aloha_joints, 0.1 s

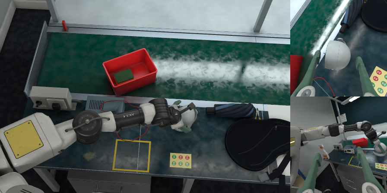R joints 33 66 -1 142 -30 21 -99, 407 -149 368, 20 98 -7, 97 -21 -12, 124. L joints 115 -8 -99 22 -56 -17 -88, 882 111 110, 55 10 -83, -34 -88 -34, 124. Torso joints 410. Camera 270 -341 1557, 33 39 -86, 76 -65 -1
[2.003, -0.144, -1.734, 0.376, -0.969, -0.290, -1.536, 1.00, 0.579, 1.150, -0.021, 2.484, -0.526, 0.369, -1.729, 1.00, 0.410]

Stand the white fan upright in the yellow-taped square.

[1.994, -0.163, -1.740, 0.339, -0.956, -0.289, -1.545, 1.00, 0.582, 1.148, -0.024, 2.485, -0.526, 0.368, -1.728, 1.00, 0.410]
